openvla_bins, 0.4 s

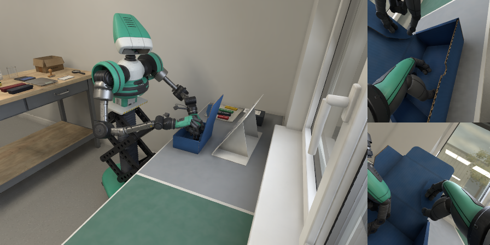R 84 41 1247, 75 60 28, 66 -65 -37, 29, tips 15 25 124, 24 70 125, 6 67 125, -10 40 66, -21 39 60. L 59 86 1411, -2 90 43, -35 -41 84, 53, tips 15 -13 124, 24 -81 125, 6 -81 125, -10 -40 66, -21 -39 60. Base. Camera 710, 3 -90 -44

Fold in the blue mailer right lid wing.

114 128 126 129 114 133 84 128 128 128 127 127 128 128 130 128 128 128 128 128 128 128 128 128 128 128 128 128 145 129 128 129 128 128 128 128 128 128 128 128 128 128 128 128 128 128 128
